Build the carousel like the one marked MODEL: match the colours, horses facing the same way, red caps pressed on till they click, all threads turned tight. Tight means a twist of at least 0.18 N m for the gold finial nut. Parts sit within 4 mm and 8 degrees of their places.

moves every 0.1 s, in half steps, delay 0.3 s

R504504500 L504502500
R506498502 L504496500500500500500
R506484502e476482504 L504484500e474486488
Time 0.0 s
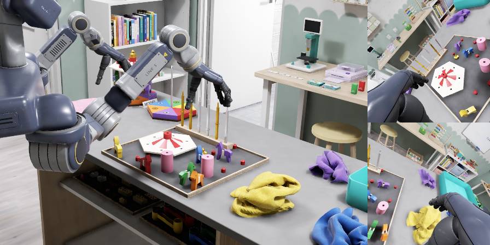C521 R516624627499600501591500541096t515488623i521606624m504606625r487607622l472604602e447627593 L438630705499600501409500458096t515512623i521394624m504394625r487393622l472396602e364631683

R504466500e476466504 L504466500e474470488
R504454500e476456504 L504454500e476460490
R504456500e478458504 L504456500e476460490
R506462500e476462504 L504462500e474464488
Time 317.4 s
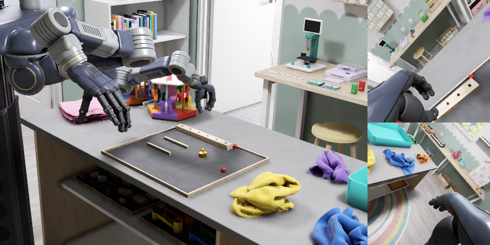C521 R453605537502600500593498463096t515488623i521606624m504606625r487607622l472604602e473579601 L520664727501599513423509436023t515472624i523435625m506434625r490460566l479461560e445644749

L529526402496500496500e529500452
L529528402
L529528402496502498500
L531528402496502498500
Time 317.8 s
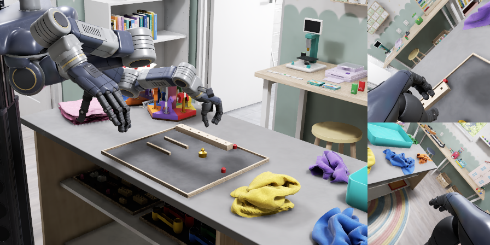C521 R453605537502600500593498463096t515488623i521606624m504606625r487607622l472604602e473579601 L526669705503599510423509437023t515472624i523435625m506434625r490460566l479461560e454644738

L531528402496500496500
L527536410e515492448
L523550426498502498500
L519556448498502498500
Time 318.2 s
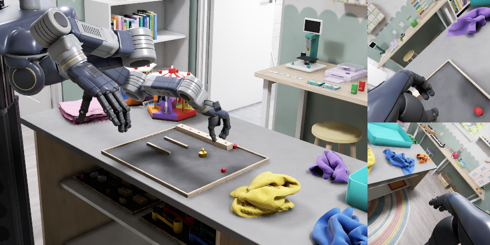C521 R453605536502600500593498463096t515488623i521606624m504606625r487607622l472604602e473579601 L532675683505600508423508437023t515472624i523435625m506434625r490460566l479461560e462642723

L512554474
L508540490
L506520498
hold
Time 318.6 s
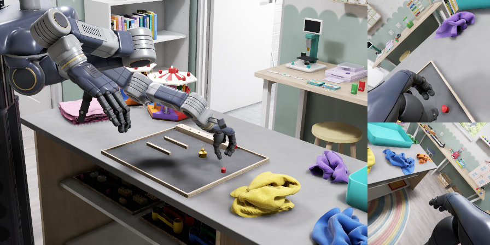C521 R453605536502600500593498463096t515488623i521606624m504606625r487607622l472604602e473579601 L535685669506600506423509437023t515472624i523435625m506434625r490460566l479461560e465640709

L506506500
hold
L506516498
L504534496
L502544496498500500500t500495500i500504500m500505500
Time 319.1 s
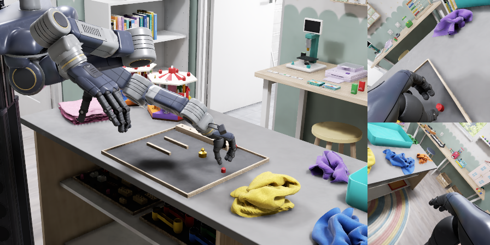C521 R453605536502600500593498463096t515488623i521606624m504606625r487607622l472604602e473579601 L535688669507600506423509437023t515472624i523435625m506434625r490460566l479461560e464641708

L504540496
L508530498t500495500i500504500m500505500
Lt500495500i500504500m500506500
L506508500t500496500i500504500m500505500
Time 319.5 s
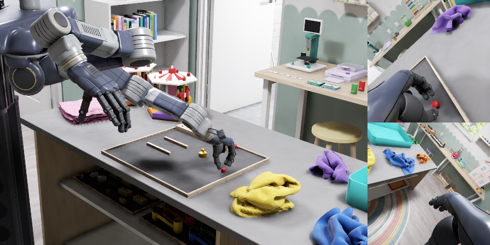C521 R453605536502600500593498463096t515488623i521606624m504606625r487607622l472604602e473579601 L535693668507600505423509437021t515472624i523435625m506435625r490460566l479461560e463643707

L506508500t500495500i500504500m500506500
Lt500500499i500504500m500500499
Li500505500
Lt500493498i500501499m500504498
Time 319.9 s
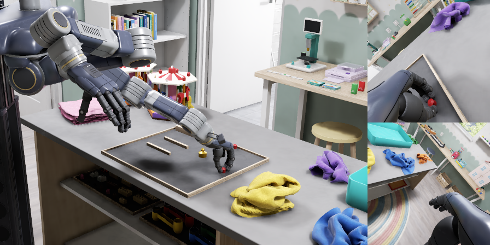C521 R453605536502600500593498463096t515488623i521606624m504606625r487607622l472604602e473579601 L535696668507600505423509437011t515467625i523441625m506441626r490460566l479461560e462644706

L506494500t500490498i500501499m500506498r500500497l500500497
L504470500t500491498i499500499
L504442504e506494534
L500422512i499502499r500500497l500500498e510488540
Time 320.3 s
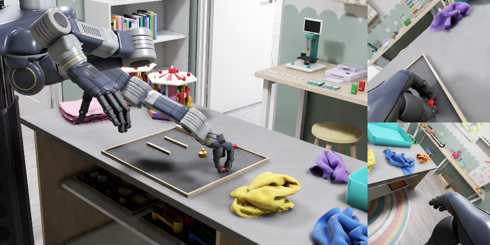C521 R453605536502600500593498463096t515488623i521606624m504606625r487607622l472604602e473579601 L535696668507600505423508437010t515467624i524444626m506441625r490460566l479461560e462644706

L490422534l500499498
L475442564i500503499r500500497l501499498
L467460588t500492498m499506498r500499498l501499498
L463470596t500491498r500499498l500499498e455526590
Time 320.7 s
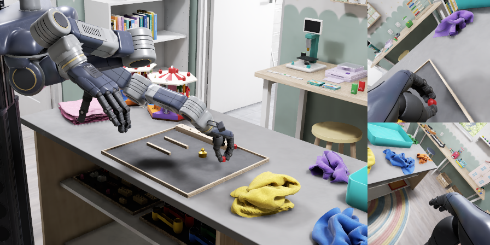C521 R453605536502600500593498463096t515488623i521606624m504606625r487607622l472604602e473579601 L534683669507600505423509437009t515466624i523442625m507441626r490460563l479461557e464641710

L461476596r499499498e449524585
L461478596l500500498e441524579
L461478596e437522573
L461476596r500499499e433518567
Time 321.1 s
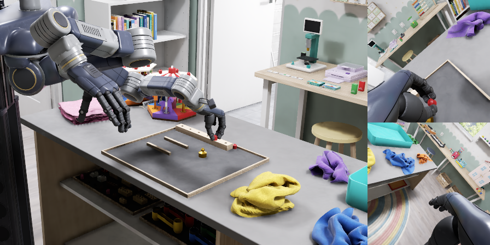C521 R453605536502600500593498463096t515488623i521606624m504606625r487607622l472604602e473579601 L527672687507600505423509437008t515465625i524443625m506442626r491459560l479459554e459645727

L461476596e429516561
L461476596e427514557
L463476596e425512551
L463474596e421510545
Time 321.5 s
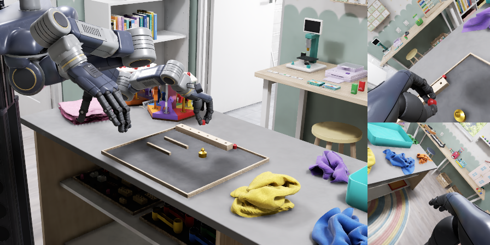C521 R453605536502600500593498463096t515488623i521606624m504606625r487607622l472604602e473579601 L517666709507600505423509437008t515465625i524443625m506442626r490458558l479459552e447649742

L461474596e420508541
L461476596e420506537
L461476596e420504531
L463474598e420500525
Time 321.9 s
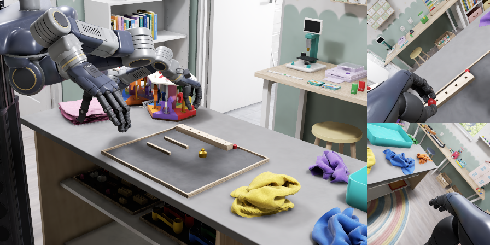C521 R453605537502600500593498463096t515488623i521606624m504606625r487607622l472604602e473579601 L507659730507600505423509437008t515465625i524443625m506442626r490458558l479459552e433650752

L463474598e422498521
L461474596e426498519
L461474596e428496517
L461474598e432492515
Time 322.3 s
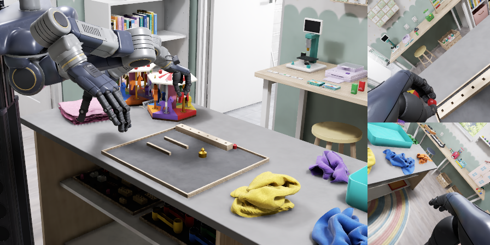C521 R453605537502600500593498463096t515488623i521606624m504606625r487607622l472604602e473579601 L497653752507600505423509437008t515465625i524443625m506442626r490458558l479459552e419650759

L461474598e434490513
L461474598e438486511
L461476596e442484511
L459478598e444484511
